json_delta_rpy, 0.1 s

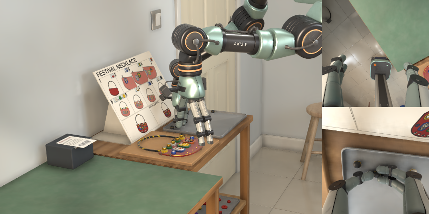R 326 -535 5, 0 0 -100, -67 -74 0, 5, tips 0 -12 130, 12 10 131, -12 11 131. L 614 134 243, 0 0 -100, 0 -100 0, 126, tips 0 75 145, 12 -74 147, -12 -74 147. Base. Camera 1195 1283 699, -38 -88 -29, -91 41 -4

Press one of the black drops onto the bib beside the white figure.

{"right": {"thumb": {"thumb_x": 0.0, "thumb_y": 1.3, "thumb_z": -0.8}}}
